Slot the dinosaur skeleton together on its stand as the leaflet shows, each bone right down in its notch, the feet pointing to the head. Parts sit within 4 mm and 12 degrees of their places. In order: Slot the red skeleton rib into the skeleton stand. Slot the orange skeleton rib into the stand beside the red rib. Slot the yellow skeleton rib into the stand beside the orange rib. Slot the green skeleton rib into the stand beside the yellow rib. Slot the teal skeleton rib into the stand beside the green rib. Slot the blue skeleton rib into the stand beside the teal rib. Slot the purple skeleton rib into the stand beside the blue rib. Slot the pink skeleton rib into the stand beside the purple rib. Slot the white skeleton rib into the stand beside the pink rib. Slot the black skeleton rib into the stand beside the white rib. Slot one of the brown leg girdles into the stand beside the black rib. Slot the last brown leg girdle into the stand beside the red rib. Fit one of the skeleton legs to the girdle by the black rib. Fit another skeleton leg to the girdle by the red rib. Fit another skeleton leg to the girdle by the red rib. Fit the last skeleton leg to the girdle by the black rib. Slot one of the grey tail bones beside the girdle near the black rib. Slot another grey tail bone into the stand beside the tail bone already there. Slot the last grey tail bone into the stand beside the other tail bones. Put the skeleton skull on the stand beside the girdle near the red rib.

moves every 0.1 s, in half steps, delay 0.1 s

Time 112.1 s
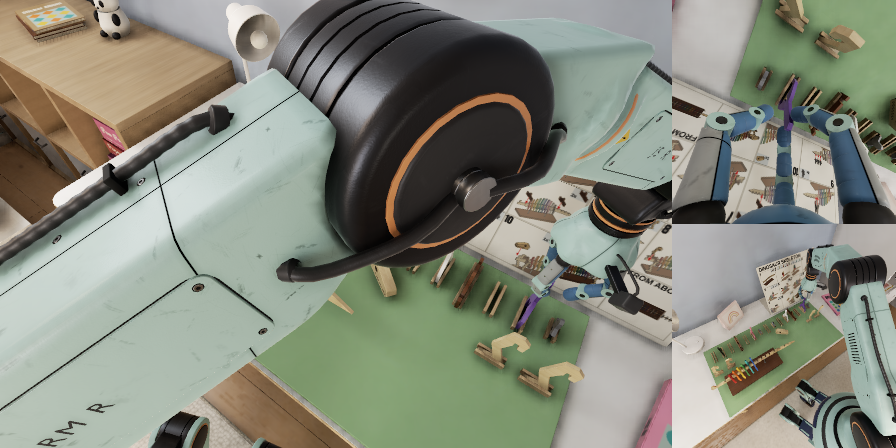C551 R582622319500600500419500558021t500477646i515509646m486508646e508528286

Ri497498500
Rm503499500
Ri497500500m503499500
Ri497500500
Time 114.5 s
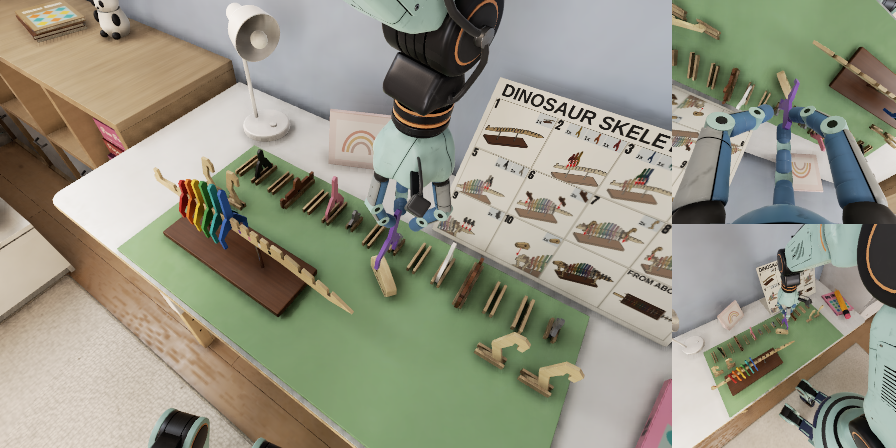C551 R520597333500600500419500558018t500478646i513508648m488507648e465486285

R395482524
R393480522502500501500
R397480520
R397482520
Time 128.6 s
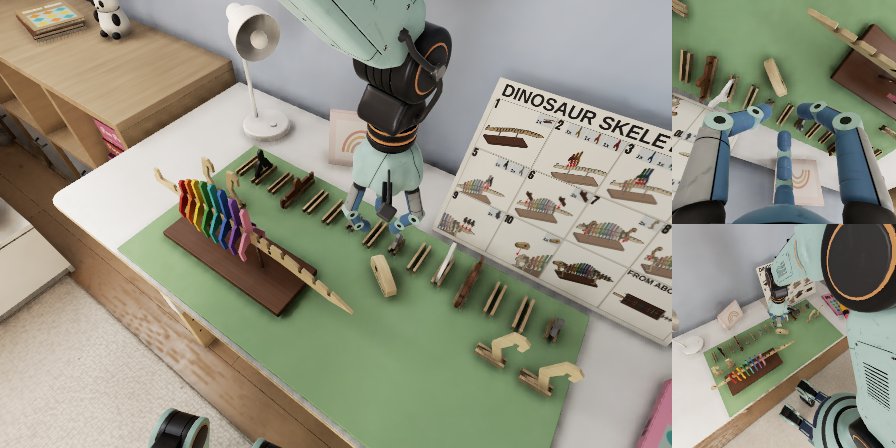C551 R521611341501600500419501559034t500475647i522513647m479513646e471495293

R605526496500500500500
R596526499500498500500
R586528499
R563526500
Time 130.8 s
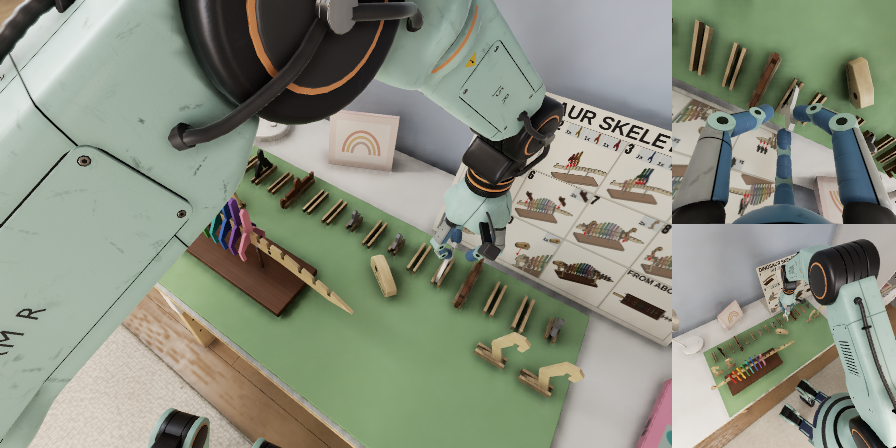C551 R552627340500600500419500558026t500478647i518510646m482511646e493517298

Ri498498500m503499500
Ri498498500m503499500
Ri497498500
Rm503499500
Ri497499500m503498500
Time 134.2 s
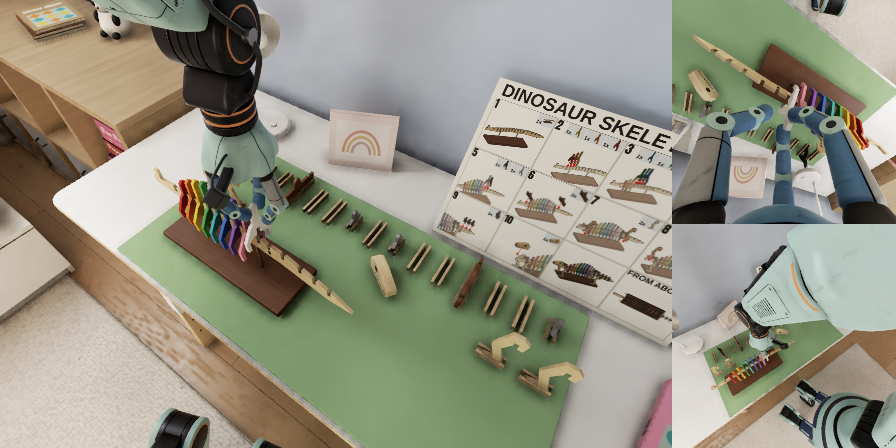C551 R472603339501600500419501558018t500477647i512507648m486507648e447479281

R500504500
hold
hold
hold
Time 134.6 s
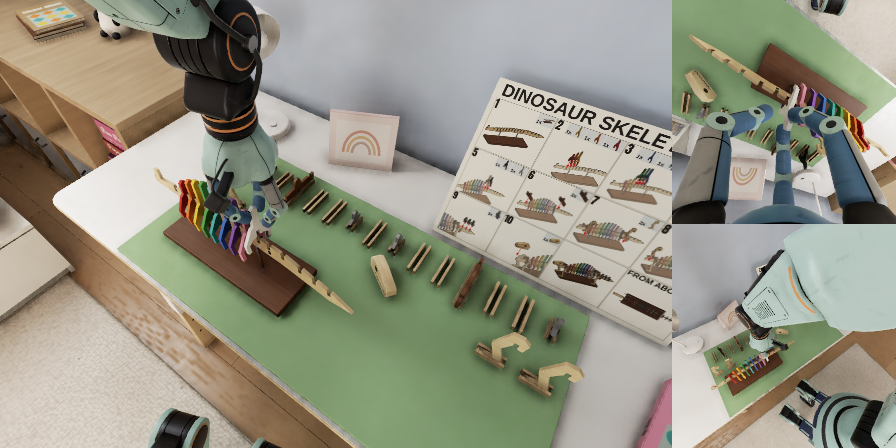C551 R472604339500600500419500558018t500477647i512507648m486507648e447480282

R498504499501498496500
R498510499502494491500
R498516499
R498520499
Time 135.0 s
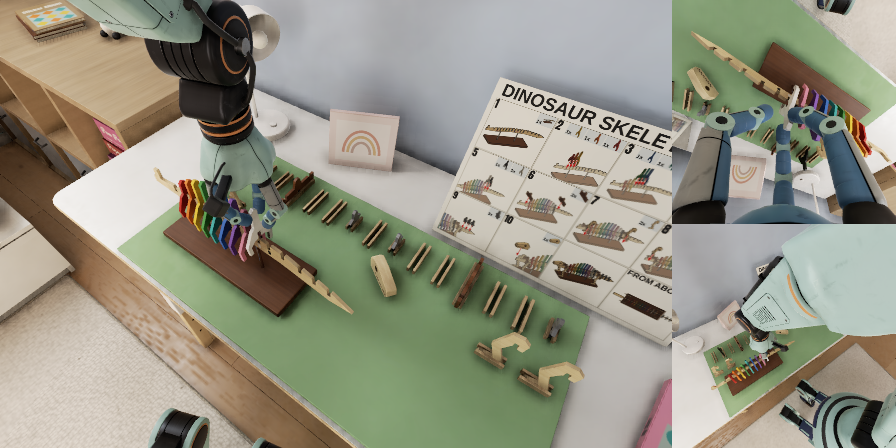C551 R472605339504600501417503556018t500477647i512507648m486507648e447480282

R500522500
R500520500
R500518500
R500518500
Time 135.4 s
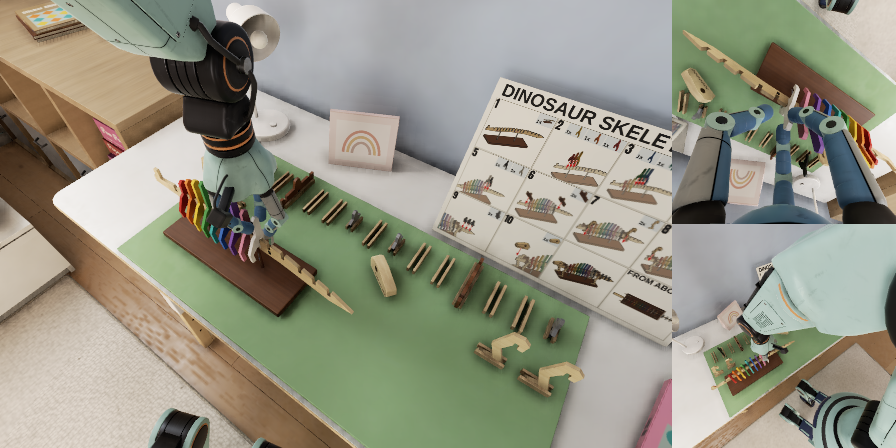C551 R472610339504600501417503556018t500477647i512507648m486507648e448481285

R502514501
R502508501
R500504500
hold
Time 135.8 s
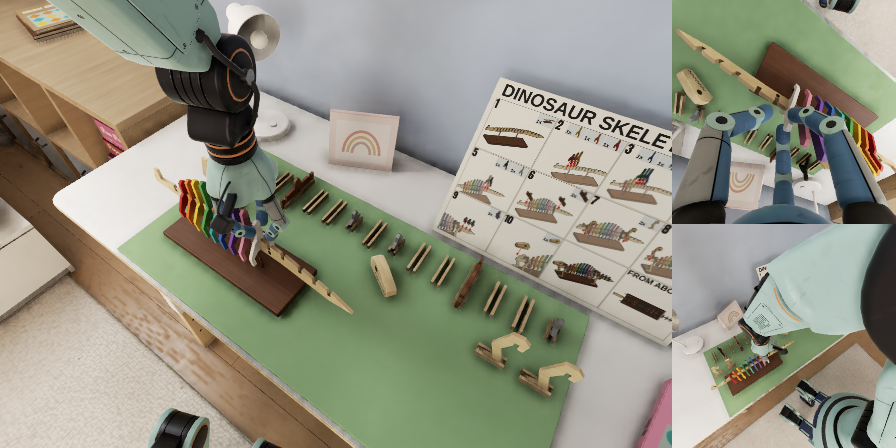C551 R472612339504600501417503556018t500477647i512507648m486507648e449483287

hold
Ri498500499m502500499
Ri499500500m501500500
Rt500498500i502501500m498501500
Rt500495500i504502500m496502500
Rt500494500i511506499m490506499
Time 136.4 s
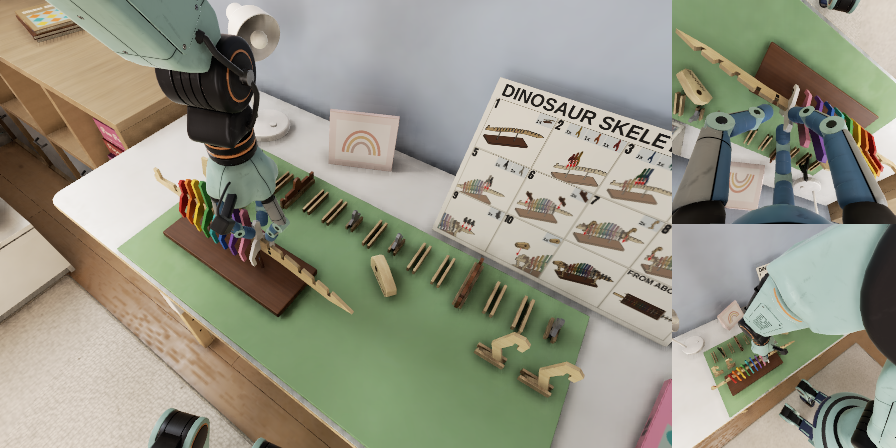C551 R472613339504600501417503556020t500477647i513507648m486507648e449483287

Rt500499500i509506499m492506499
Rt500503500i506504499m496504499
Ri502501500
R500490500
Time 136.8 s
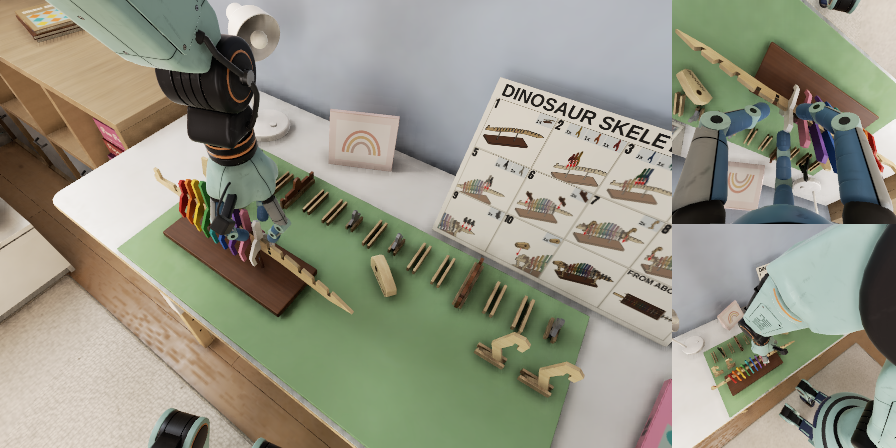C551 R472613339504600501417503556035t500473647i521512647m478512647e449483287

R498472499
R497450510
R494432531i499500500
R490444560
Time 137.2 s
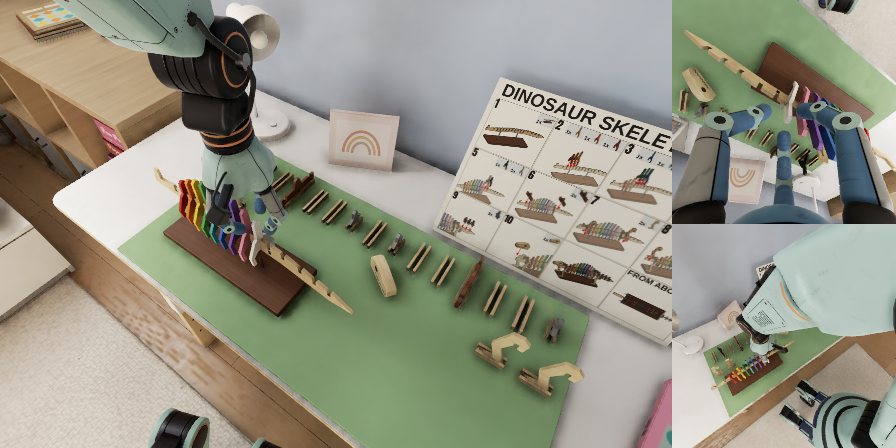C551 R471609339504600501417503556034t500476647i522513647m478513647e447481284

R490480587499500502500
R488506606498502503500
R487516610500502503500
R486520609
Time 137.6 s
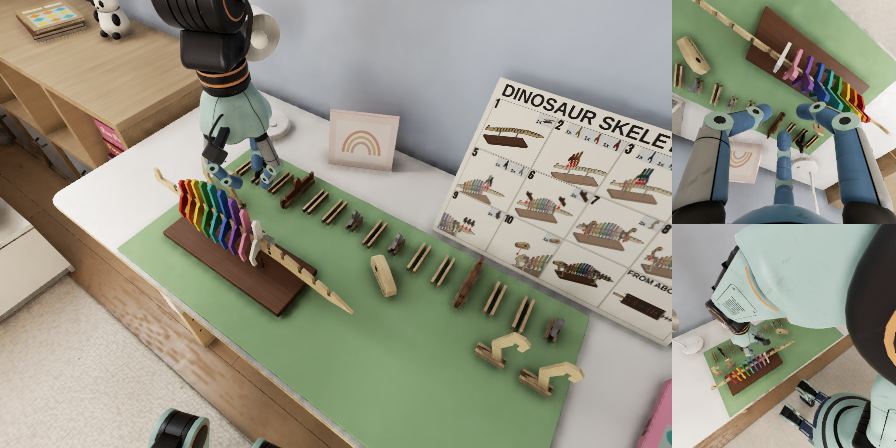C551 R469600357503600499418503556033t500476647i521513647m478513647e447485291

R484522608503502502500
R485526606502502504500
R486530605
R489540602
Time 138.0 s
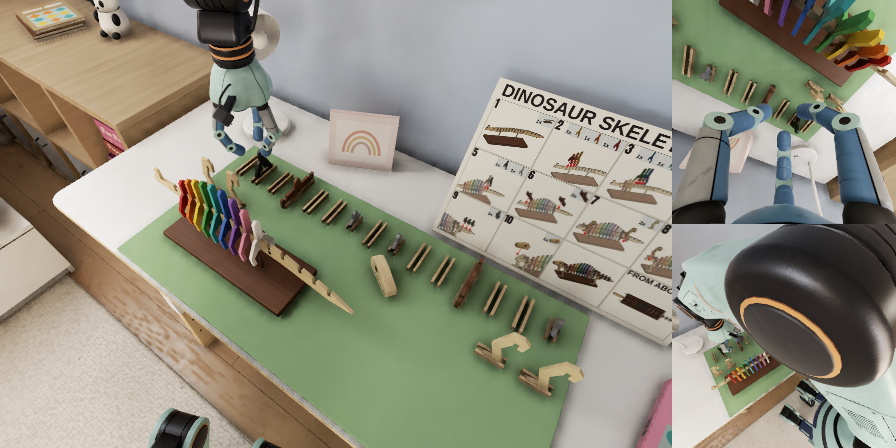C551 R466605380501600499418501557033t500476647i521513647m478513647e449498308

R488550593502502501500
R489562574
R493572550
R497564528503500502500
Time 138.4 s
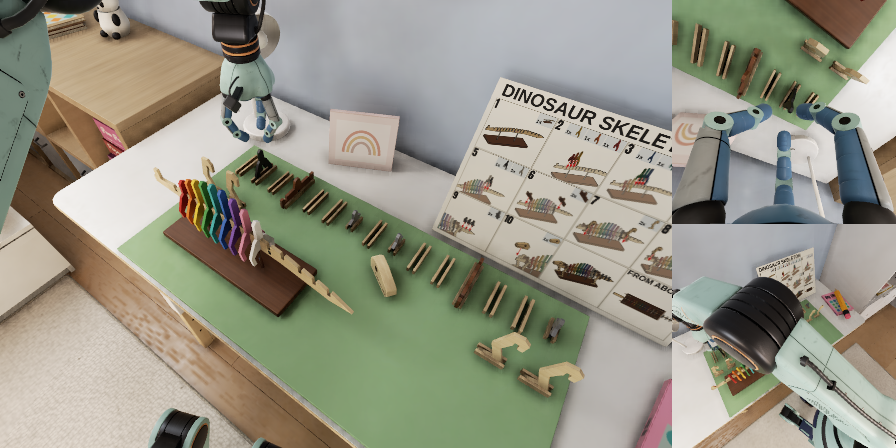C551 R463613399501600499419501558033t500476647i521513647m478513647e449518323

R499544512
R500522503
hold
hold
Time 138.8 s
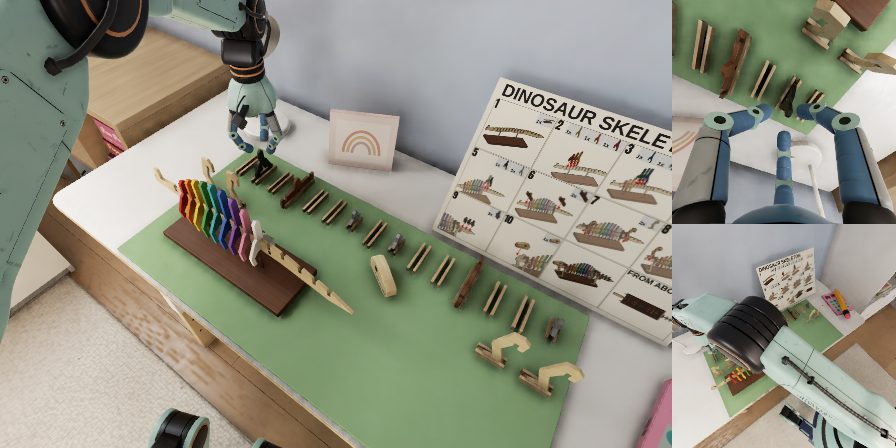C551 R462625404499600500419500558033t500476647i521513647m478513647e449526327

hold
hold
hold
R500512497t500502499i497498498m503498499
R500524497500498500500t500505498i492495497m507496497
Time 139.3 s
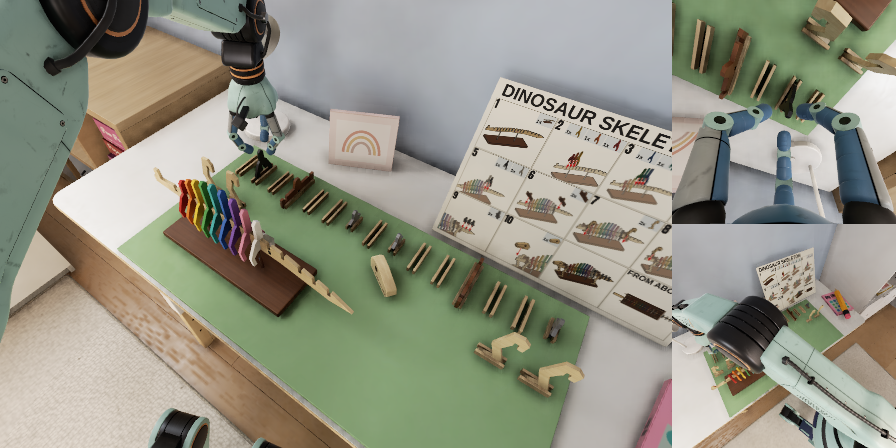C551 R462625404499600500419500558033t500476647i521513647m478513647e449525327

R501528498t500501499i498498499m502499499
R501524498t500503500i496497499m504498499
R500514500t500497502i503501502m497502502
R500504500t500501500i498499500m501499500
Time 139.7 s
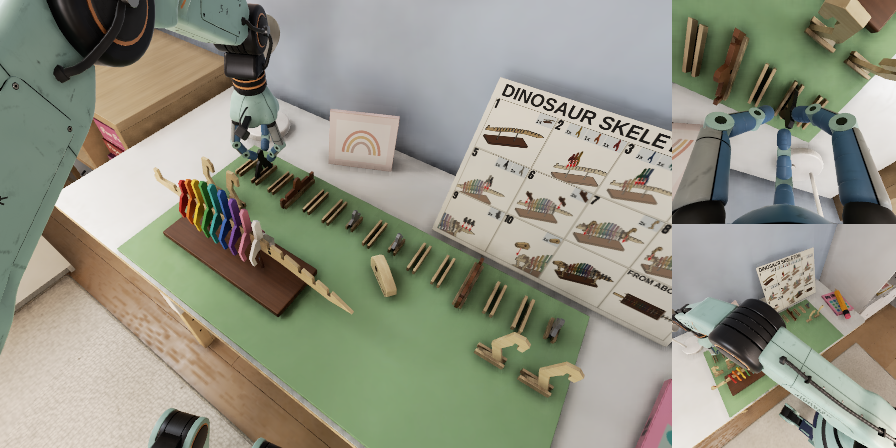C551 R463631403499600500418500557024t500479645i517509645m482510645e450528328

Rt500499500i503502501m498501501
hold
Rt500499501i497499501m503499501
Ri497499501m503499501
hold
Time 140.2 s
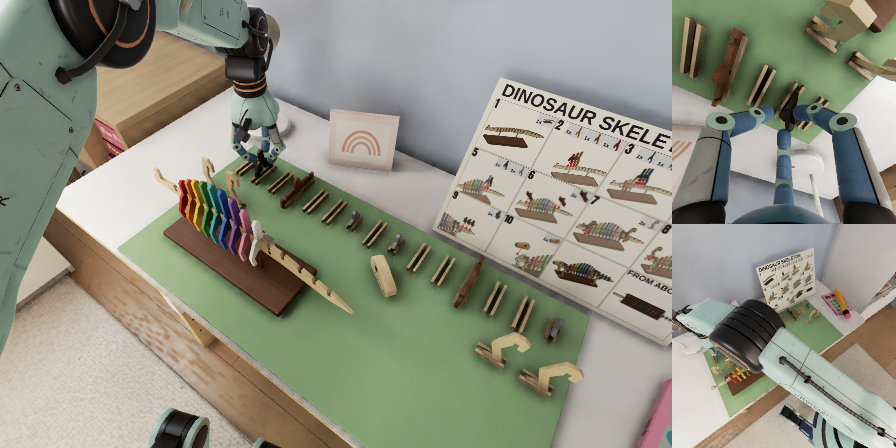C551 R463631403499600500418500557027t500478646i518510646m482511646e450528328

Ri498498500m502498500
Ri498498500m502498500
Ri497498500m502498500
Ri497498500m503499500
Ri496498499m503498500
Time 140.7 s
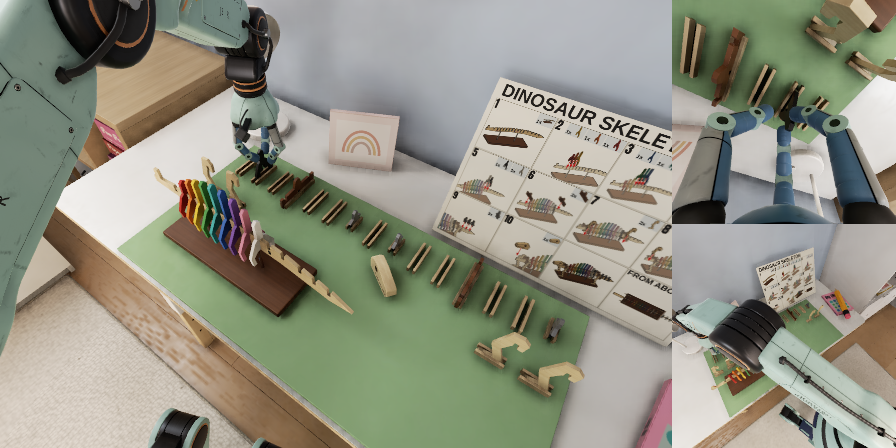C551 R463631403499600500418500557020t500477647i513508647m486508647e450528328

Ri496498499
Ri495498499m503499500
Rm504499500
Rm505500499
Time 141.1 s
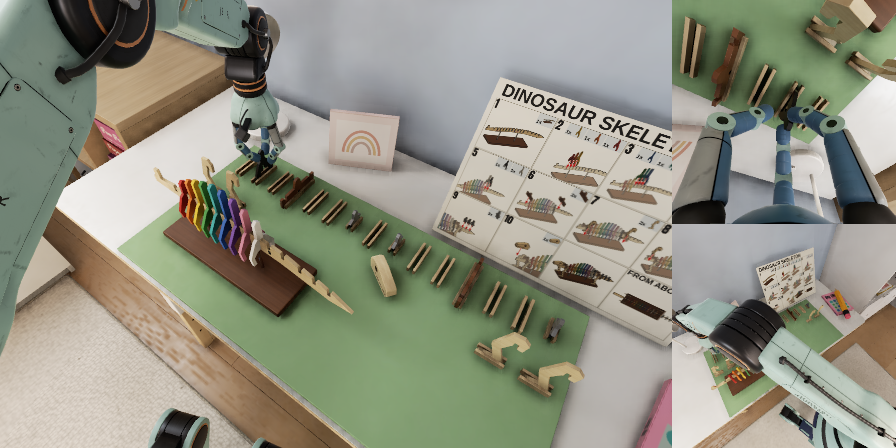C551 R463631403499600500418499557018t500477647i512506647m486507648e450528328

hold
R500500500
R500490500
R502476497
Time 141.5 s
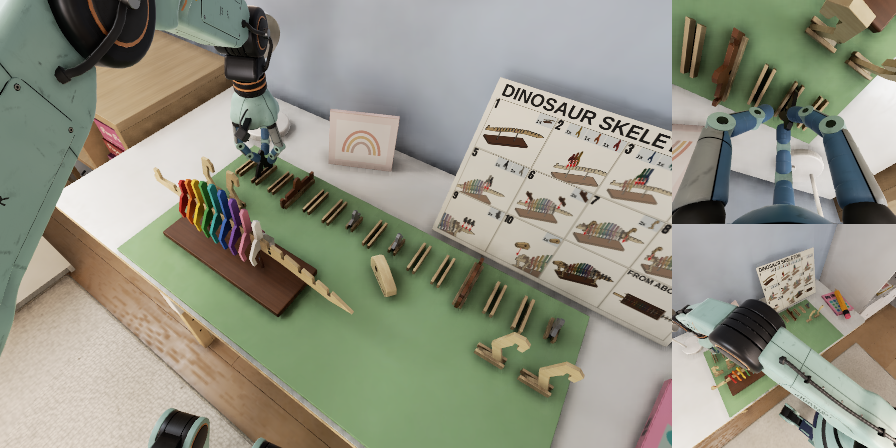C551 R463631403499600500418500557018t500477647i512506648m487507648e450528328

R505458486
R512446471
R525448446
R536456422
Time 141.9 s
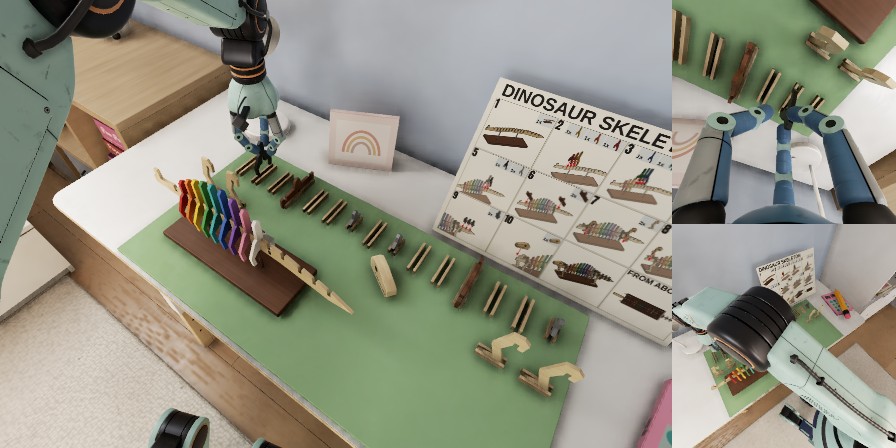C551 R464623400500600500418499557018t500477647i512506648m487507648e450520324

R540460410
R544460408
R543462410498502499500
R541462408
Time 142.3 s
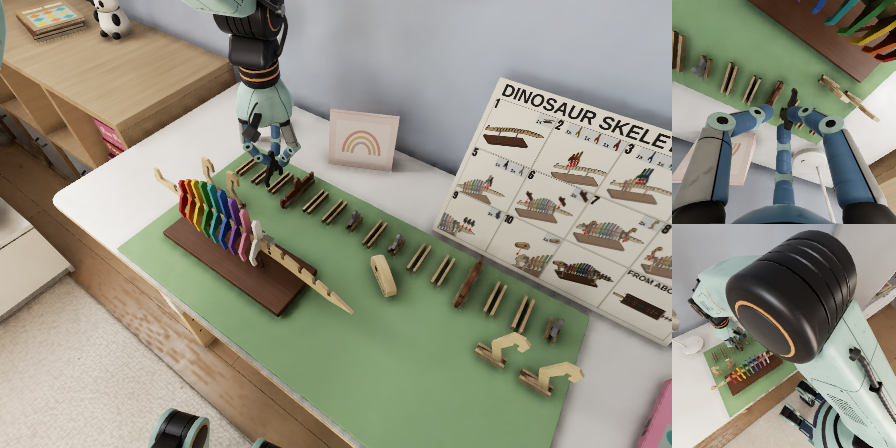C551 R474613380500600501418499558018t500477647i512506648m487507648e453503311

R544462405
R545460404
R536462402
R519466402
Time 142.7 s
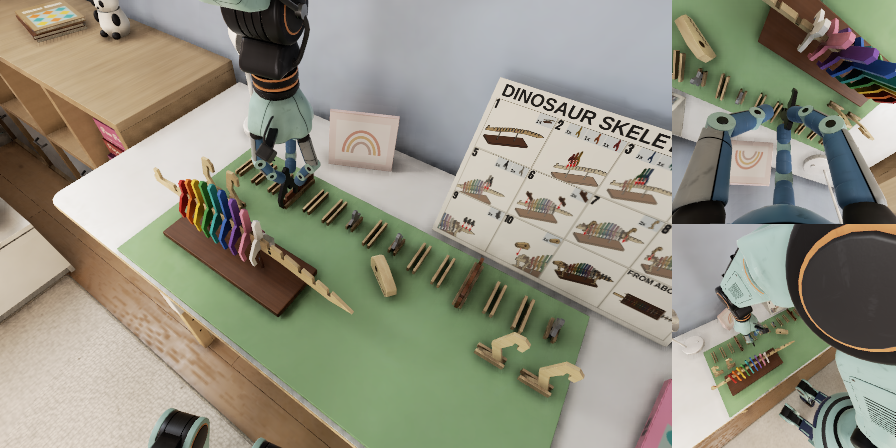C551 R483604359500600501419499558018t500477647i512506648m487507648e454490297

R489476404
R464492411
R459518434
R470540460
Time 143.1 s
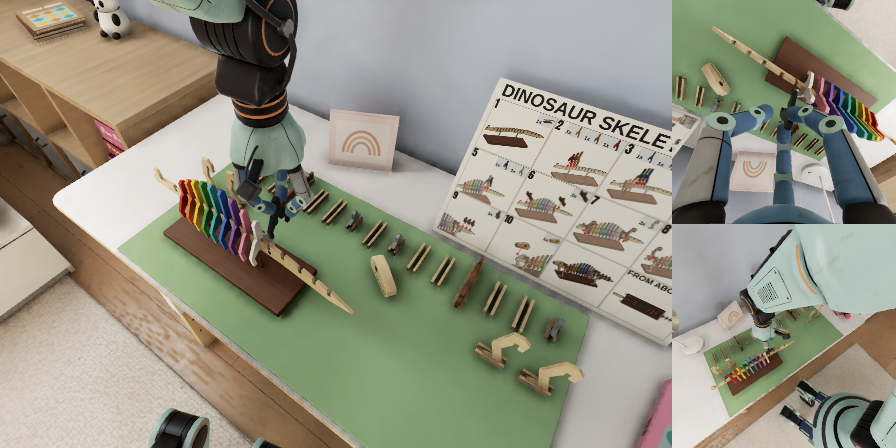C551 R479601339500600501419500558018t500477647i512506648m487507648e450480282

R486540482
R496526495
R500510500
hold
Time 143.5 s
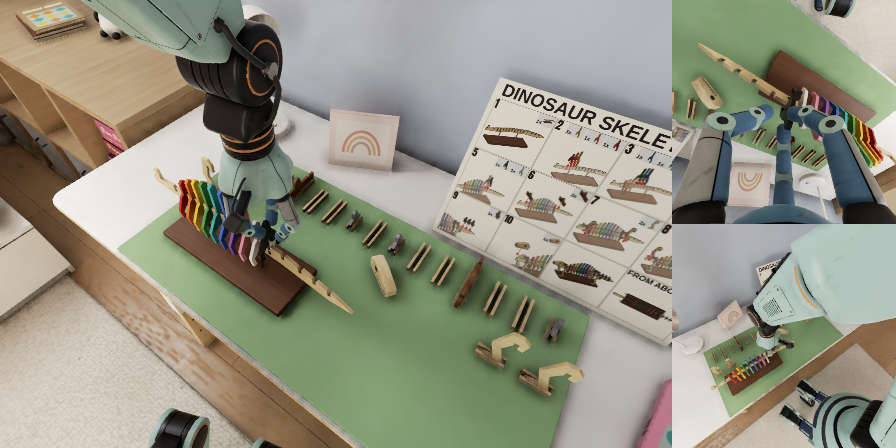C551 R477608335500600500419500558018t500477647i512506648m487507648e449481283

R500500500
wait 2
R499502502501506498500
R496502502500510497500
R496502502500508497500
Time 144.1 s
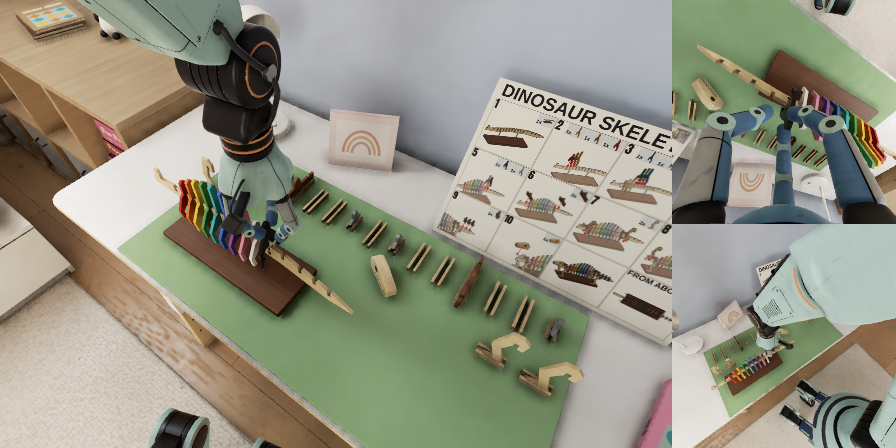C551 R476608335501600501420500560018t500477647i512506648m487507648e449481283

R498502503501506498500
R499510502
R499518502
R500522500
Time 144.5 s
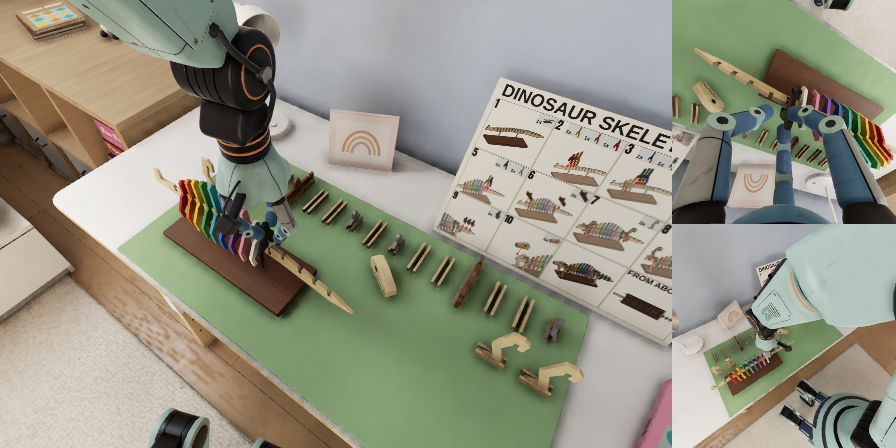C551 R476610336502600501423501563018t500477647i512506648m487507648e449481284

R500522500
R500520500
R500516500
R500512500
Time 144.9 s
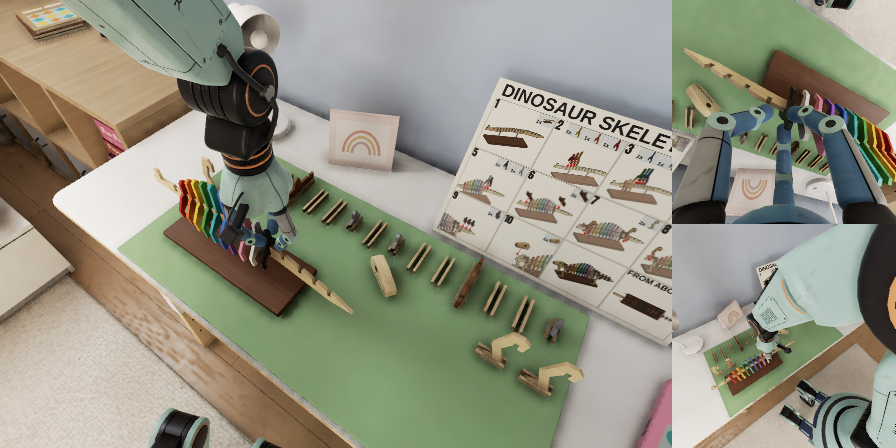C551 R476614336502600501423501563018t500477647i512505648m487507648e451483287

R500508500
hold
hold
Ri497500499m503500499
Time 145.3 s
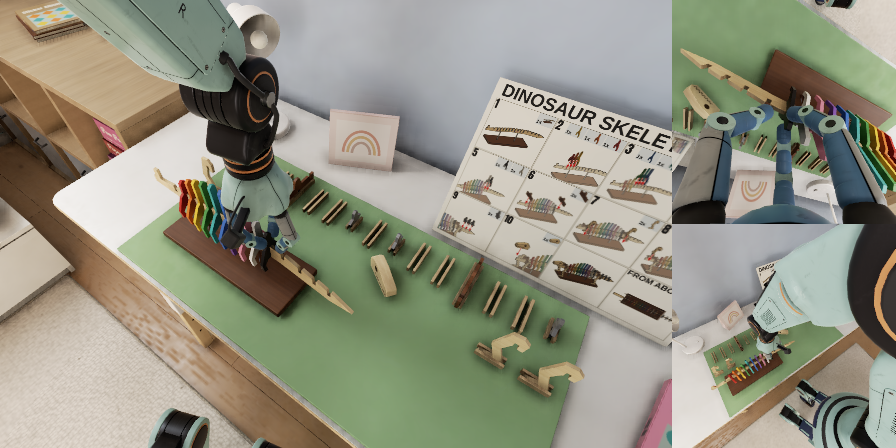C551 R476616336502600501423501563017t500477647i512505648m487507648e451484288

Ri499500500m501500500
Rt500499500i501501500m499501500
Rt500496500i503502500m497502500
Rt500494500i504503500m496503500
Rt500496500i510507499m491506499
Rt500501500i507506499m493504499
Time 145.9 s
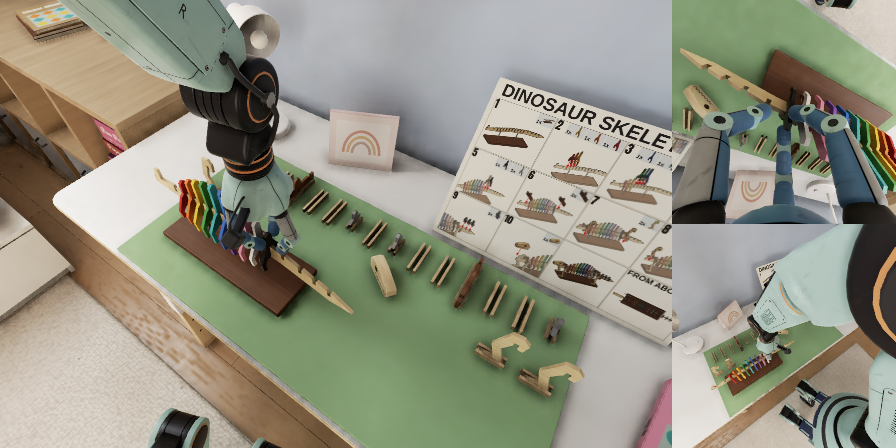C551 R476616336502600501423501563024t500474647i515507648m485509648e451484288

Rt500503500m496502499
R500498500
R499482502
R502462501500502500500
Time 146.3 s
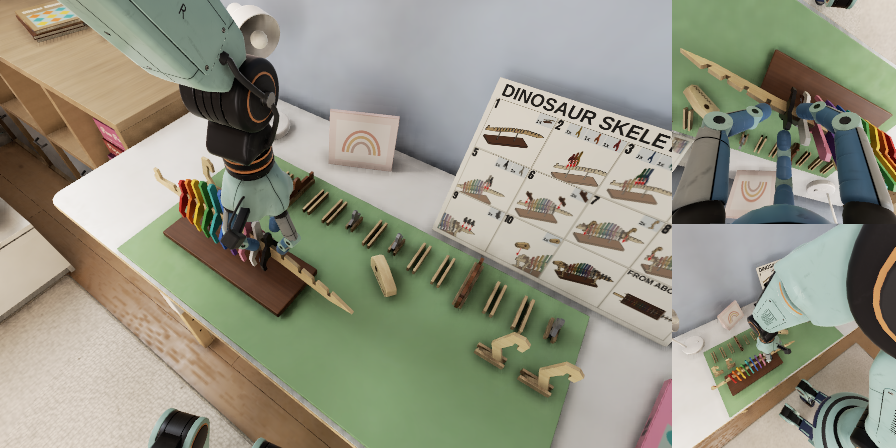C551 R476616336502600501423501563034t500475647i522512647m478512647e451484288

R524454498500512500500
R548460496500524500500i499500500
R568484499500534500500
R576512499499540502500
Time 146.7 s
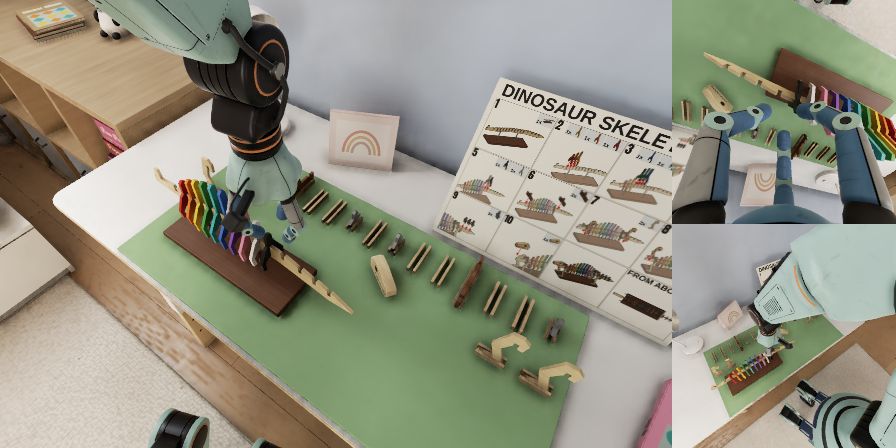C551 R481607336502600501429501570034t500475647i522513647m478512647e450481283

R581524498500540500500
R581526498500540500500
R581526496500542500500
R581526496501540498500
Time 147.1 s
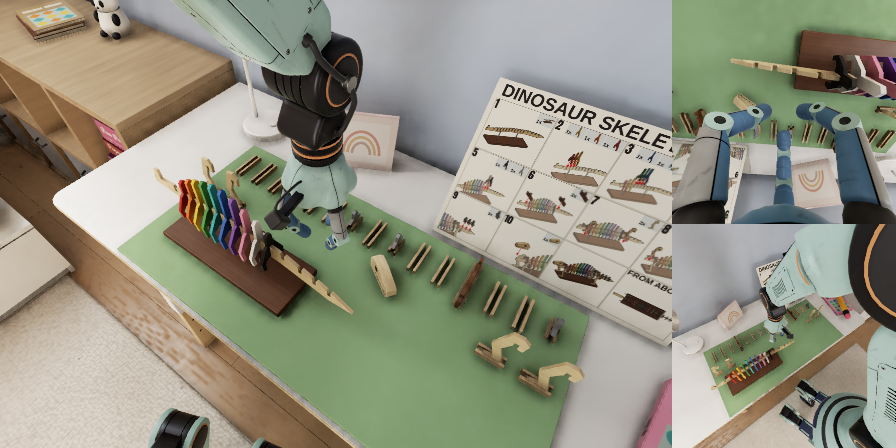C551 R499611335501600500454500589033t500475647i521513647m478512647e459486288

R580524497501540498500
R580522497500540500500
R580522497500540500500
R580524497501540498500
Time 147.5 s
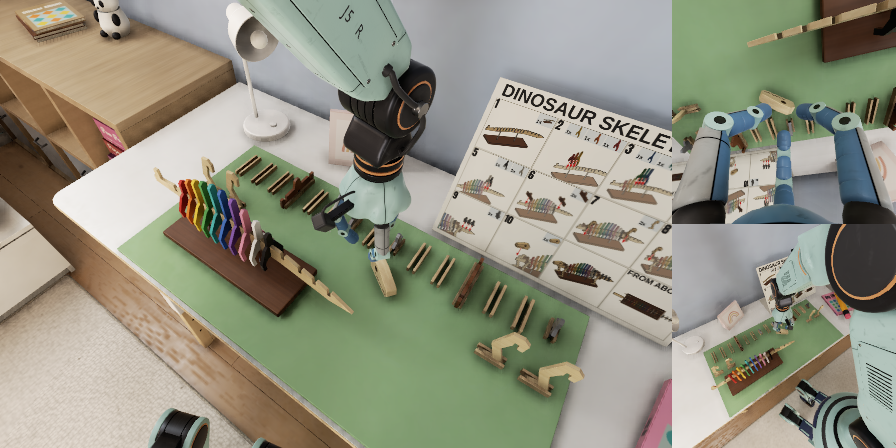C551 R516616334500600500483500599033t500475647i521513647m478512647e470493292

R580524497501542498500
R578524499501542498500
R578524499500540500500
R581524498500540500500
